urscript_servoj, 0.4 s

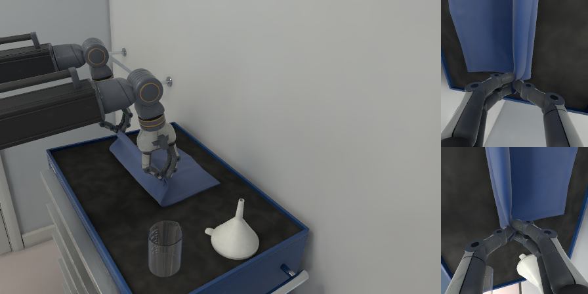R joints 7 100 181 1 -87 -7, 691 -246 92, 21 0 -98, 98 -1 21, 0, tips 0 -11 145, 12 4 147, -12 4 147. L joints -13 99 184 -3 -87 13, 684 32 91, 21 0 -98, -98 1 -21, 0, tips 0 7 142, 12 -9 145, -12 -9 145. Torso joints 682. Camera 325 -891 603, 56 66 -50, 80 -60 10
servoj([0.1272, 1.7387, 0.181, 0.0228, -1.5245, -0.1174]) # right
rq_move(255) # right
set_thumb([0.000, -0.011, 0.145]) # right
set_index([0.012, 0.004, 0.147]) # right
set_middle([-0.012, 0.004, 0.147]) # right
servoj([-0.2318, 1.7361, 0.184, -0.0441, -1.5250, 0.2192]) # left
rq_move(255) # left
set_thumb([0.000, 0.007, 0.142]) # left
set_index([0.012, -0.009, 0.145]) # left
set_middle([-0.012, -0.009, 0.145]) # left
set_torso([0.682])

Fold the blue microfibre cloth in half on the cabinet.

servoj([0.1294, 1.7374, 0.178, 0.0237, -1.5215, -0.1193]) # right
rq_move(254) # right
set_thumb([0.000, 0.015, 0.130]) # right
set_index([0.012, -0.017, 0.135]) # right
set_middle([-0.012, -0.017, 0.135]) # right
servoj([-0.2322, 1.7353, 0.183, -0.0452, -1.5224, 0.2198]) # left
set_thumb([0.000, -0.011, 0.132]) # left
set_index([0.012, 0.007, 0.138]) # left
set_middle([-0.012, 0.007, 0.138]) # left
